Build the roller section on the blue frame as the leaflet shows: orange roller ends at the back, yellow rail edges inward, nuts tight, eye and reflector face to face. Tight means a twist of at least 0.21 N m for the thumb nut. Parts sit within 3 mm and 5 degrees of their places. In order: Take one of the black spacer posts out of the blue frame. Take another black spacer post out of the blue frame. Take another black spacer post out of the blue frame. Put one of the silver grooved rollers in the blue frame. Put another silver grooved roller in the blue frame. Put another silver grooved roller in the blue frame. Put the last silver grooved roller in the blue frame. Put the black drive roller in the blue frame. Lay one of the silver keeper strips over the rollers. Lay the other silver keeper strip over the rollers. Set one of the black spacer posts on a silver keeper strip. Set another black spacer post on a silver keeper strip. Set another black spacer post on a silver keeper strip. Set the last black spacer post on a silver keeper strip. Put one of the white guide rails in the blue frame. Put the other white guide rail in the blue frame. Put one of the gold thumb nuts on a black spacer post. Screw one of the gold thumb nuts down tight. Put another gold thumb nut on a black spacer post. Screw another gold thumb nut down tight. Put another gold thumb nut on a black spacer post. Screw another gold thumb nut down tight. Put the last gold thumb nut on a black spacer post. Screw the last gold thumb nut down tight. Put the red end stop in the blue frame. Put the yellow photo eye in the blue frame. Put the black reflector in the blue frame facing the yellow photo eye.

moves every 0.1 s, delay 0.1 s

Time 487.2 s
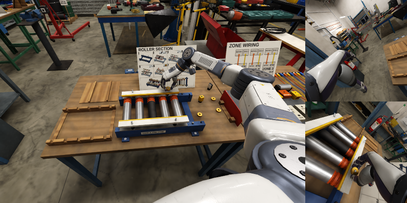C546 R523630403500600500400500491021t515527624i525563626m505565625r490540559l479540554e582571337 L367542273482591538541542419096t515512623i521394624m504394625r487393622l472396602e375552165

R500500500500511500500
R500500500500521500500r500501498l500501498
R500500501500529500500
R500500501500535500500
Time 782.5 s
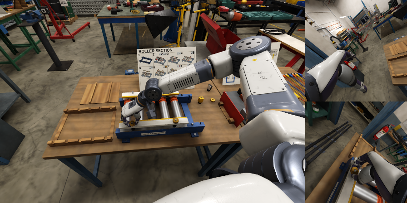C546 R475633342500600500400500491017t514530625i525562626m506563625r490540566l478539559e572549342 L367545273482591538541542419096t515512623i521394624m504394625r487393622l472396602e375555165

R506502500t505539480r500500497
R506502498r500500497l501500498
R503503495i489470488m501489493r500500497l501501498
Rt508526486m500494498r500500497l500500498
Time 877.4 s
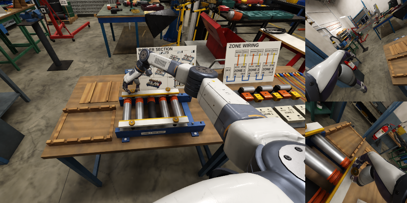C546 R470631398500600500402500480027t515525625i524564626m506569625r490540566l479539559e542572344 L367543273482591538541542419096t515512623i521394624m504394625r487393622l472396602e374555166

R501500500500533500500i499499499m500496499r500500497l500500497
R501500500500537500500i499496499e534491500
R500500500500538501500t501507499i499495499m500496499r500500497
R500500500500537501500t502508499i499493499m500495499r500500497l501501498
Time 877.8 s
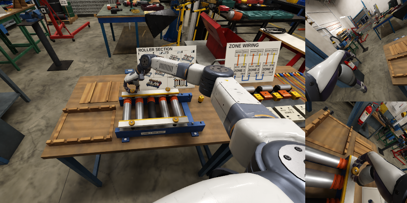C546 R470631398501600500403501524024t515528624i524566625m506568625r490540563l478540557e555572344 L367543273482591538541542419096t515512623i521394624m504394625r487393622l472396602e374555166

R500500500500537500500t502509498i499493498m500494498l501501498
R501500500500538500500r500500497l501501498
R501501500500540500500t502511497i499492498m500493498l500500498
R501501500500542500500t502513497i499492498m500492498r500501497l500500498
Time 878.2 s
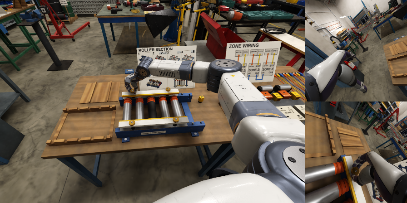C547 R470631398500600500427500569023t515529624i524565625m506568625r490540560l479541554e560566344 L367543273482591538541542419096t515512623i521394624m504394625r487393622l472396602e374555166

R501501500500545500500t502512497l500500498
R501501500500549500500r500501498l500501498
R501501500500552499500i498491497m500492497r500501498
R501501500499553499500e455505500
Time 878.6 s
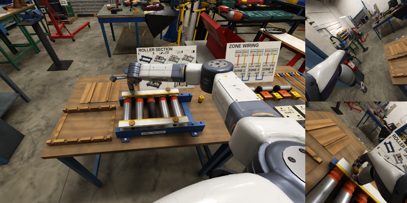C547 R469631398499600500481500598022t516529624i525565626m506568625r490541557l478541552e554567345 L367543273482591538541542419096t515512623i521394624m504394625r487393622l472396602e374555166

R501501500499554499500
R501500499500554499500r500501499
R502501499500552499500
R501501499500547499500e448503488
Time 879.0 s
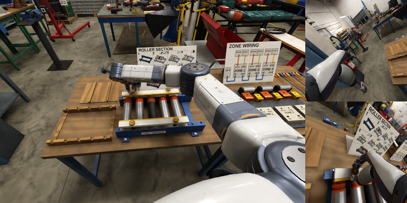C547 R470631398499600500551500586023t516528624i524565625m506567625r490542556l478541551e536570343 L367543273482591538541542419096t515512623i521394624m504394625r487393622l472396602e374555166

R501500499499540500500 Le501498498
R501500499499529500500
R501500499500521500500t499513496i498492498m500494498l500500499
R501501498500512499500
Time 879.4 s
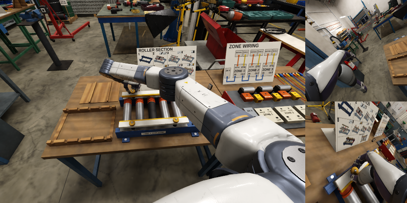C547 R470631398499600500586501551023t517528624i524565625m506566624r490543556l478541551e517570338 L367544273482591538541542419096t515512623i521394624m504394625r487393622l472396602e375555166

hold
hold
hold
hold
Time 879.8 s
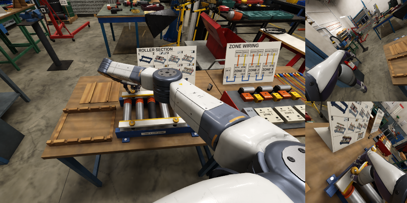C547 R470631398500600500590500544023t517528624i524565625m507566624r490543556l478541551e512570336 L367544273482591538541542419096t515512623i521394624m504394625r487393622l472396602e375555166

Rt499507498i499496499m500497499
Rt500501500i500500501m500500501
Rt500498500i500502500m500502500
Rt500496500i500504500m500504500
Rt499494500i500507499m500507500r500499502l500499501
Rt498494500i499507499m500505500r500497503l500499503
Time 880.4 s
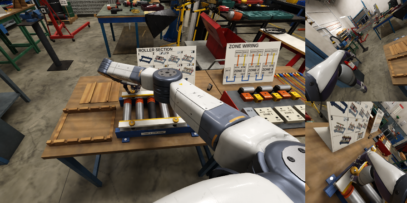C546 R470631398501600500590499544028t517525624i524568626m507568625r490543556l478541551e512570336 L367544273482591538541542419096t515512623i521394624m504394625r487393622l472396602e374555166

Rt499496500i499504500m500503500r500498506l501498506
Rt499499500r500499504l501500504
R500499500500496501500r500500503l501500502
R500499500500488501500r500500502l500500502
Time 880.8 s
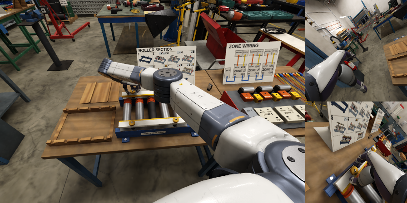C547 R470632398500600500589500545039t516520624i524574625m507573625r490540561l478540555e512570336 L367544273482591538541542419096t515512623i521394624m504394625r487393622l472396602e374555166

R500500501500479500500r500500502
R501501500500470500500r500500502
R500501500500461500500r500500502l500500502
R501500500500454500500r500500502
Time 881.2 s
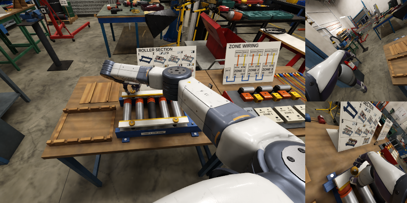C546 R469631398500600500579500562038t515520624i523573625m507573625r490540563l478540557e522570340 L367544273482591538541542419096t515512623i521394624m504394625r487393622l472396602e374555166

R501500499500450500500r500500502l501499502
R501500499500449500500e553494507
R501501499499447500500
R500500500499447501500
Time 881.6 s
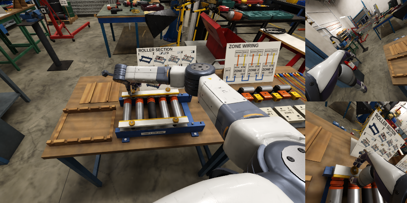C546 R470631398501600500519500598038t515520624i523573625m507573625r490540566l479539559e543569344 L367543273482591538541542419096t515512623i521394624m504394625r487393622l472396602e374555166

R500499501500449501500e537494499
R501499501500452501500
R501499501500454501500e519491499
R500499501500459501500
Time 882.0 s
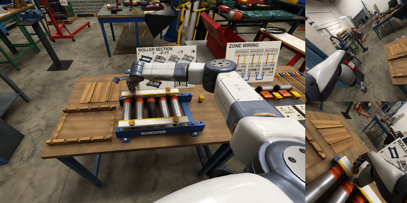C546 R470631397501600500450501587038t515520624i523573625m507573625r490540566l479539560e557566344 L367543273482591538541542419096t515512623i521394624m504394625r487393622l472396602e374555166

R500499502500463501500
R499500502499464501500
R500500502499463501500
R499500500500462501500
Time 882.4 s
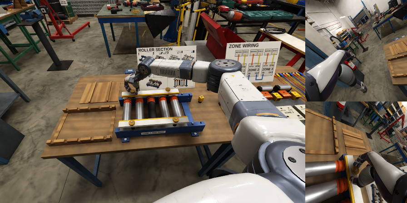C546 R470631397501600500416501554038t515520624i523573625m507573625r490540566l479539560e559567344 L367543273482591538541542419096t515512623i521394624m504394625r487393622l472396602e374555166

R500500500500462500500
R500500500500463500500
R500500500500468500500
R499500501501474500500
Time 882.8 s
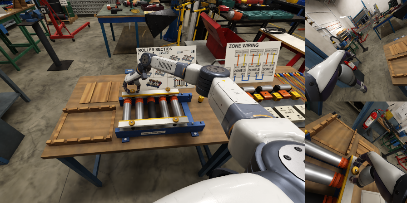C546 R470631398501600499400501500038t515520624i523573625m507573625r490540566l479539560e550572344 L367543273482591538541542419096t515512623i521394624m504394625r487393622l472396602e374555166

R499500501501483500500
R500499500500492500500
R501499500
hold
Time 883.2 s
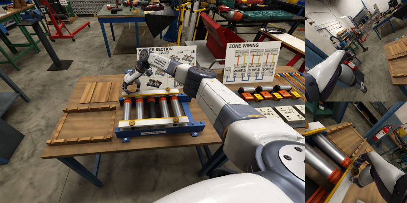C546 R470631398500600500403500474038t515520624i523573625m507573625r490540566l479539560e541573343 L367543273482591538541542419096t515512623i521394624m504394625r487393622l472396602e374555166

hold
Rt500505500i500495500m500496500
hold
Ri500495500m500496500
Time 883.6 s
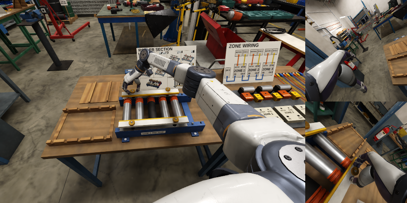C546 R470631398500600500403500474038t515520624i523573625m507573625r490540566l479539560e540572343 L367543273482591538541542419096t515512623i521394624m504394625r487393622l472396602e374555166

Rt499504500i500495500m500496500
Rt499504500i500495500m500496500
Rt500504500i500495500m500496500
R500500500500501500500t500501500i500499500m500499500
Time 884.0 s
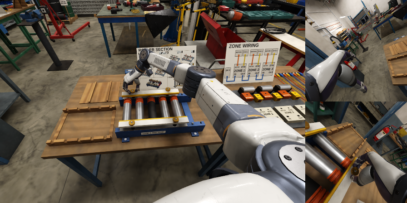C546 R470631398500600500403500474027t515526624i523567626m507568625r490540566l479539560e540572344 L367543273482591538541542419096t515512623i521394624m504394625r487393622l472396602e374555166

R500501500500508500500t501506498i500497499m499498499r500500499l500501499
R500501501500516500500t501512497i499495498m499495498r500500497l500500498
R500500500500526500500t501515496i499493498m499494498l500500497
R500500500500533500500m500494498r500500497l501500497
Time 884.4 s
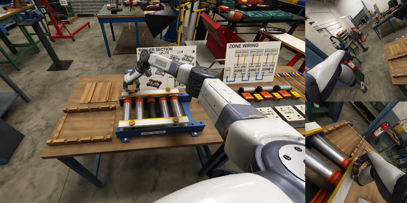C546 R470631398500600500401500485024t515527624i524565625m506567625r490540565l479539559e545573344 L367543273482591538541542419096t515512623i521394624m504394625r487393622l472396602e374555166

R500500500500537500500i499493498m500493498r500500497e535490501
R500500500500538500500i499492498r500500497l501500498 Le500499499
R501500500500538501500r500500497l500500498
R501500500500537501500e511490500
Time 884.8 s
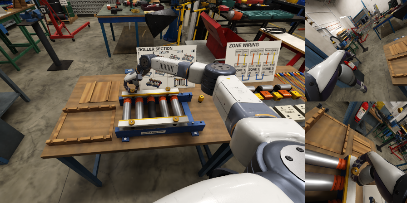C546 R470630398501600500403501525023t515528624i524565625m506567625r490540561l480539556e557569344 L367542273482591538541542419096t515512623i521394624m504394625r487393622l472396602e374554167

R501500500500536500500r500501497l500500498
R501500500500538500500
R501501500500542500500
R501501500500546500500t502513497r499501498l500501499
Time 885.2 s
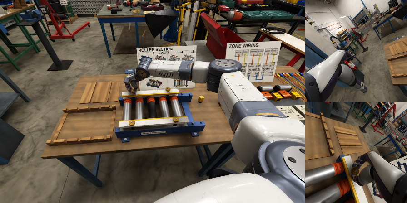C546 R470631398500600500427500569023t515528624i524565626m506567625r491540558l479539553e560566344 L367543273482591538541542419096t515512623i521394624m504394625r487393622l472396602e374555166

R501501499500549499500
R502501500499552499500
R502501500499553499500m500492497r500502499l500501499e457504500
R501501499500553499500
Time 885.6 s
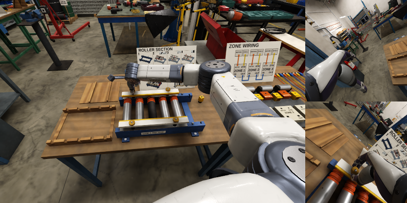C546 R469631398499600500481500598022t515529624i524565626m506567625r490541557l479540552e550568345 L367543273482591538541542419096t515512623i521394624m504394625r487393622l472396602e374555166

R501501499500553499500
R502501499499552499500
R502501499499547499500e448503488
R501500498500540499500 Le501498498
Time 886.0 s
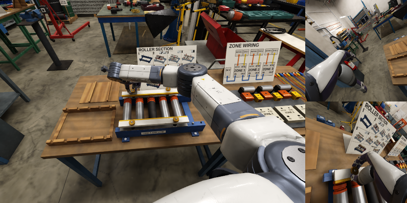C547 R470630398499600500551500586022t516528624i525565626m506567625r490543556l479541551e531570343 L367543273482591538541542419096t515512623i521394624m504394625r487393622l472396602e374554166

R501500498500530499500
R501500498500521500500
R502500498500512500500
Rt498513496m500495498l500501500
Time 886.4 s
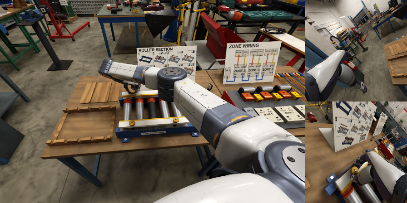C547 R470631398500600501587500549022t517528624i525565626m506566625r490543556l479541551e515570337 L367544273482591538541542419096t515512623i521394624m504394625r487393622l472396602e375555166

hold
hold
Rt499507498i499496499m500498499
Rt501500500i500501500m500500501l500499500
Rt500498500i500502500m500502500
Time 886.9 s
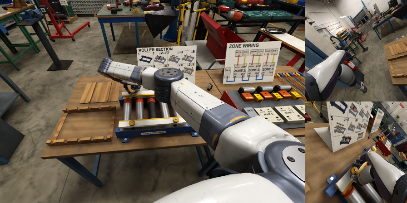C547 R470631398500600501590500544023t517527624i525565626m506566625r490543556l478542551e513570336 L367543273482591538541542419096t515512623i521394624m504394625r487393622l472396602e375555166

Rt500496500i500504500m500504500
Rt498493500i500508500m500507500r500499502l500500501
Rt497494500i499507500r500500504l501499504
R499501501t498497500i499504500r500499504l501499503
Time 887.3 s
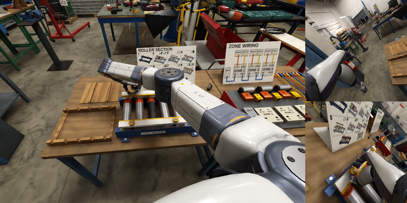C546 R470631398500600501590500545035t517521625i525572626m506571625r490543557l478541552e513570337 L367543273482591538541542419096t515512623i521394624m504394625r487393622l472396602e374555166

Rr500497504l501499505
R499500500499495500500m500501500r500497504l500499504
R500500500500488500500r500498504l500499504
R501500500500479500500t499500500r500500502l500500502
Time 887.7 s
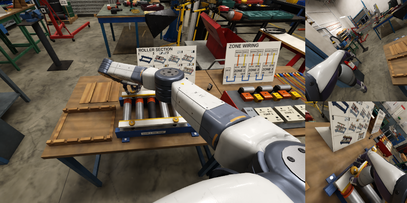C546 R470631398500600500589500546039t516520624i524574626m506573625r490540562l479539557e514570337 L367543273482591538541542419096t515512623i521394624m504394625r487393622l472396602e374555166

R501500500500470500500r500500502l500500502
R500500500500462500500r500500502
R500500500500454500500
R500500500499450501500e554494510
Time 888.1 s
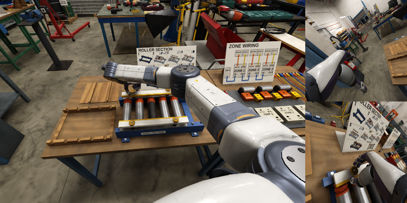C547 R470631398501600500559499581039t515520624i524574626m506574625r490540565l478539560e527570342 L367543273482591538541542419096t515512623i521394624m504394625r487393622l472396602e374555166

R501500500499448501500
R501500500500448501500
R501500500500447501500e544494501
R501500500500449501500
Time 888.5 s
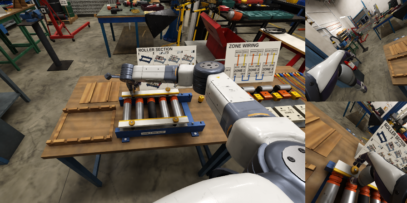C546 R470631398500600500491500600039t515520624i524574626m506574625r490540566l478539560e548569345 L367543273482591538541542419096t515512623i521394624m504394625r487393622l472396602e374555166

R501499501500451501500
R500499501500454501500e518492499
R500499502500458501500
R499498502500463501500
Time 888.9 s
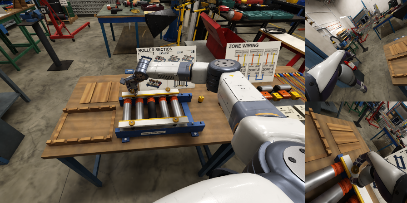C547 R470632397501600500432501573039t515520624i524575626m506574625r490540566l478539560e559567344 L367543273482591538541542419096t515512623i521394624m504394625r487393622l472396602e374555166

R500500501500464501500r500501500
R500499501500463500500
R500500501500462500500
R498500501500462500500
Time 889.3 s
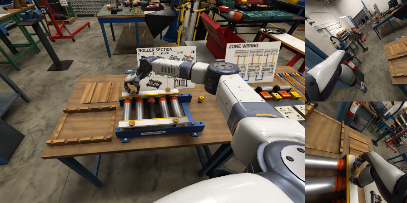C546 R470631398501600500405501532039t515519624i524574626m506574625r490540566l478539560e559569344 L367544273482591538541542419096t515512623i521394624m504394625r487393622l472396602e374555166

R498500501500463501500
R499500500500468500500
R500501500500474500500
R500501499500483500500
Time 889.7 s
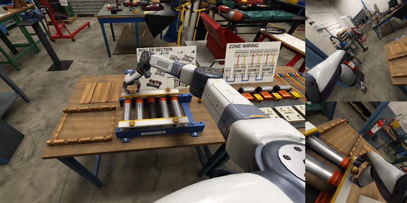C547 R470632398500600500401500490039t515519624i524574626m506574625r490540566l478539560e547573344 L367544273482591538541542419096t515512623i521394624m504394625r487393622l472396602e374555166

hold
R500499500
hold
hold
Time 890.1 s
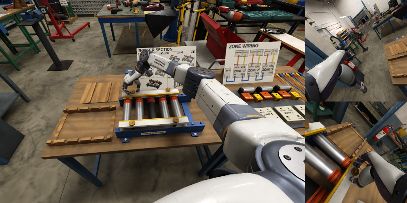C546 R470632398500600500403500475039t515519624i524574626m506574625r490540566l478539560e540573343 L367544273482591538541542419096t515512623i521394624m504394625r487393622l472396602e374555166

Rt500505500i500494500m500495500
hold
Rt500505500i500494500m500495500
Rt500505500i500493500m500495500
Rt500504500i500494500m500495500
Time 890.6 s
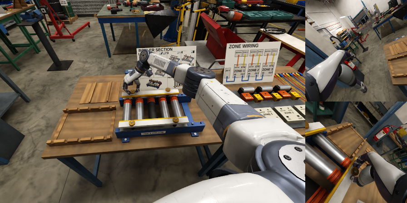C546 R470632398500600500403500475030t515524624i524569626m506569625r490540566l478539560e540573343 L367544273482591538541542419096t515512623i521394624m504394625r487393622l472396602e374555166

Rt500504500i500493500m500498500
Rt500503499i499497499m500498499
Rt501509498i499495498m500496498r500500498l501500498
R501501500500501500500t501511497m500495498r500500497
R501500501500507500500l501501497
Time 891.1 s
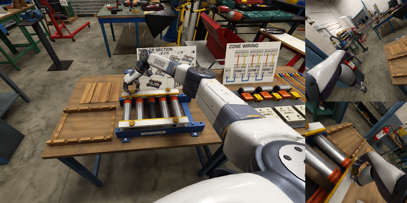C546 R470632398500600500403500475024t515526625i524564626m506567625r490541565l479539560e540573343 L367544273482591538541542419096t515512623i521394624m504394625r487393622l472396602e375555166

R501500501500516500500i499494498m500494498r500500497l501500497
R501500500500526500500i499493498r500500497
R501500500500533500500t501511497i499492498m499493498l500500498
R501501500500537500500t501513497r500500497l500500498e535491501
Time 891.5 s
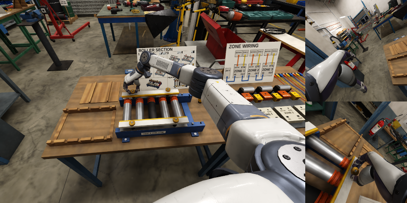C546 R470632398500600500401500489023t515527624i524564626m507567625r490540562l479539556e548573344 L367544273482591538541542419096t515512623i521394624m504394625r487393622l472396602e375555166

R502501500500538500500t501514496i498491497m499492497l500500498
R502501500501538500500r500501497l500501498
R502501500500537500500m500491497l500501498
R502501500500537500500t502513497i498491498l500501498e504493500
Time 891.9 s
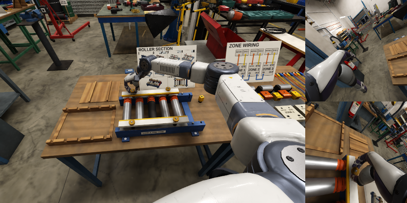C546 R470630398500600500410500543022t515528624i524564625m506567625r491540559l479540553e559568344 L367542273482591538541542419096t515512623i521394624m504394625r487393622l472396602e374554166

R502501500500538500500r499501498
R503501500500541499500
R503501500500545499500
R502501499500549499500i498489497r500502499l500501499e474503502
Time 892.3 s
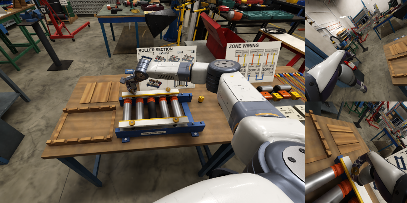C547 R470631398499600499443500582022t516529624i524565626m506567626r490542556l479541552e559567344 L367543273482591538541542419096t515512623i521394624m504394625r487393622l472396602e374555166

R502501499500552499500
R502501499500554499500
R502501499500554499500e451505497
R502500498500554498500t499512497
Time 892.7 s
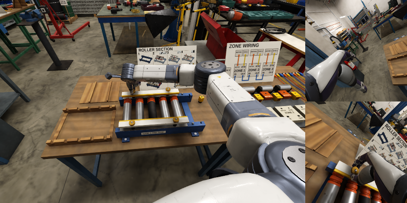C547 R469631398499600500507500600022t517529624i524565626m506567625r490543556l478542551e547569344 L367543273482591538541542419096t515512623i521394624m504394625r487393622l472396602e374555166

R502500498500553498500
R502501498499547499500
R502501497499540499500
R502500496499530499500
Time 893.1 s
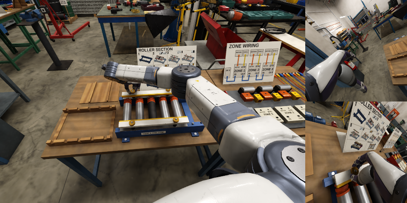C547 R470631398499600501564500576022t517528625i524565626m506566625r490543555l478542551e526571341 L367543273482591538541542419096t515512623i521394624m504394625r487393622l472396602e375555166

R501500496499522499500t498514496i499491497m500493498
R501500497499512499500
hold
R501500496500501499500
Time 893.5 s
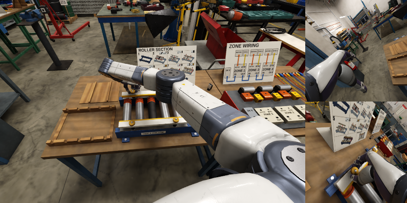C547 R470631398499600500588501547022t516527625i525564626m507566625r490543555l478542551e514571336 L367543273482591538541542419096t515512623i521394624m504394625r487393622l472396602e375555165

hold
hold
Rt499507498i499496499m500496499
Rt500500501i500499500m500499500
Rt500498500i500502500m500502500
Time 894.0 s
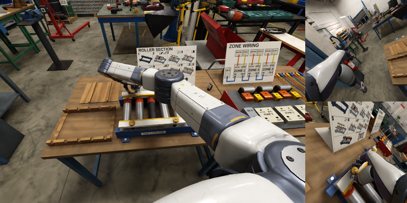C547 R470631398500600501589500545023t516527625i525564626m507566626r490543555l478542551e513571336 L367543273482591538541542419096t515512623i521394624m504394625r487393622l472396602e374555165

Rt500496500i500504500m500504500
Rt499492499i500510499m500509499r500499502l500499501
Rt499493499i499509499m500507499r500496504l501498505
Rt499497500i498506500m499504500r500499505l500499504
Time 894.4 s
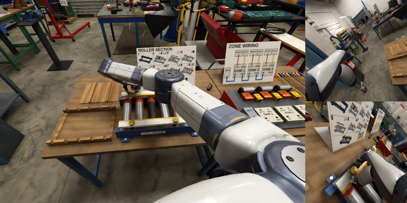C546 R470631398500600500589500545032t516523625i525569626m507570626r490543556l478541551e513571337 L367543273482591538541542419096t515512623i521394624m504394625r487393622l472396602e374555166

Ri499501500m499500500r500499503l501498504
R500500500500496500500i499498500r500501505l500499504
R501500500500489500500t500501500l501499504e517498508
R501500501500479500500
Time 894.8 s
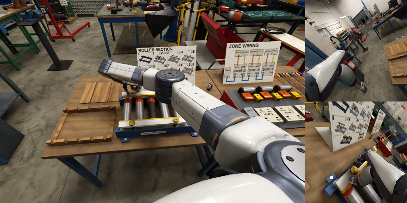C546 R470631398500600500588500547040t515519625i524575625m506574625r490541561l479539556e514571337 L367543273482591538541542419096t515512623i521394624m504394625r487393622l472396602e374555166

R501500501500469500500r500500502
R500500501499460500500l500500501
R501500500499452500500r500499501e553494513
R501500500500448501500r500499501
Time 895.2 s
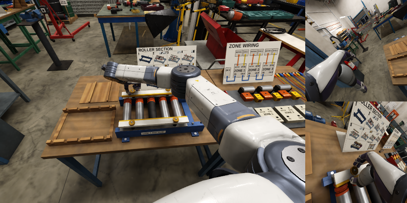C547 R470631398500600500558500582038t515520625i524573625m506574625r490541565l479539559e528570342 L367543273482591538541542419096t515512623i521394624m504394625r487393622l472396602e374555166

R501500500500446501500
R500500500500446501500e550494503
R500500500500446500500
R500499500500449501500
